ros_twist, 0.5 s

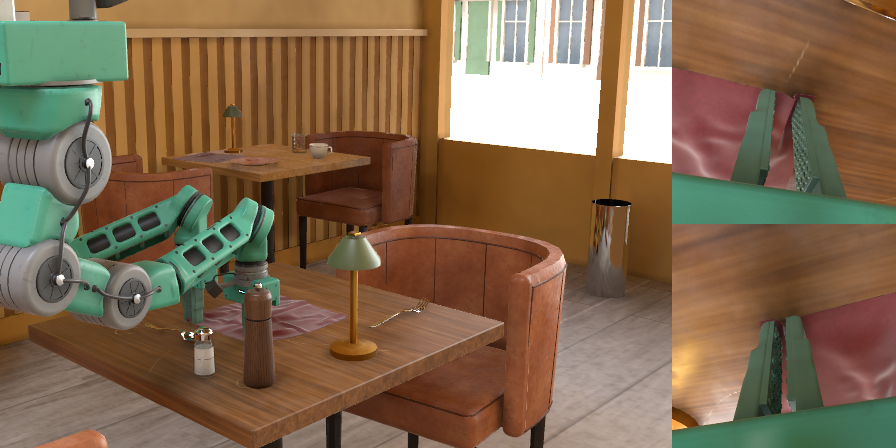R 454 -125 746, 0 0 -100, -1 100 0, 7. L 451 57 748, 0 0 -100, -2 100 0, 17. Base. Camera -609 -1350 1351, 71 67 -22, 69 -73 0

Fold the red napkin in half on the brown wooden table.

right_twist: {linear: {x: 0.000, y: 0.006, z: -0.001}, angular: {x: 0.00, y: 0.00, z: 0.00}}
right_gripper: {position: 0.005}
left_twist: {linear: {x: 0.001, y: -0.006, z: -0.001}, angular: {x: -0.01, y: 0.00, z: 0.00}}
left_gripper: {position: 0.004}
cmd_vel: {linear: {x: 0.000, y: 0.000}, angular: {z: 0.000}}
